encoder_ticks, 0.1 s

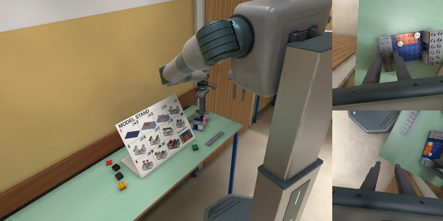R joints 48 48 -81 137 54 -94 141, 362 -201 208, 0 0 -100, 83 56 0, 39. L joints 59 0 -98 67 -117 72 -73, 557 -85 62, 0 0 -100, -56 83 0, 31. Torso joints 915. Base. Camera -449 701 853, 76 -39 -52, -49 -87 -8
2590,2589,1126,3604,2660,976,3657,39,2714,2052,938,2806,715,2862,1215,31,915,0,0,2048

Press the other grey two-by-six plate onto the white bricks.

2590,2589,1126,3603,2660,977,3656,39,2709,2049,936,2794,714,2855,1209,0,915,0,0,2048
